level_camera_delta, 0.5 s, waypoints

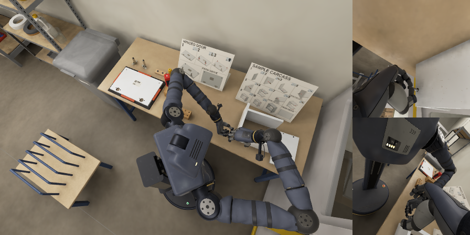R 225 976 264, 0 100 0, -91 0 42, 68, tips 15 5 124, 21 88 125, 4 88 125, -13 88 122, -28 90 109. L 249 1182 384, 83 5 -56, 26 -92 30, 0, tips 18 -37 106, 19 -54 108, 7 -44 67, -10 -42 60, -21 -41 54. Base. Camera 1282, -10 91 40, 99 11 0

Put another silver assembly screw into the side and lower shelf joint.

R500500500500500500501t500500500i500501500m500500500r500500500l500500500 L505501498500500500500t501498499i501502499m500500500r500500500l500500499 B500500500
